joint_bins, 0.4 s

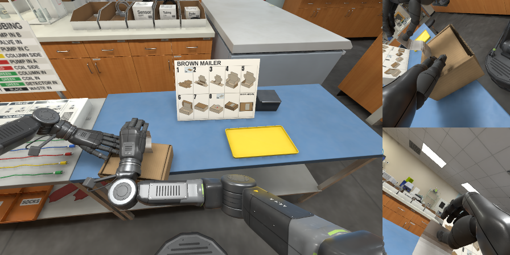R joints 44 -11 -85 87 123 91 -99, 460 176 985, 88 -1 -47, 47 0 88, 23, tips 14 27 125, 22 65 126, 4 65 125, -13 65 122, -27 67 109. L joints 76 60 -95 71 137 -72 -101, 446 339 850, -1 -14 -99, 9 99 -14, 29, tips 55 -104 75, 27 -143 96, 4 -153 103, -18 -145 98, -40 -123 85. Torso joints 308. Base. Head -3 46. Camera 87 0 1398, 67 -4 -74, -5 -100 0

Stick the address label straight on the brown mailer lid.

128 128 128 128 128 128 128 62 129 127 127 128 128 128 128 128 128 128 128 128 128 128 128 125 127 128 126 128 129 126 78 128 128 128 128 128 128 128 128 128 128 128 128 128 128 128 128 128 128 128 128 128
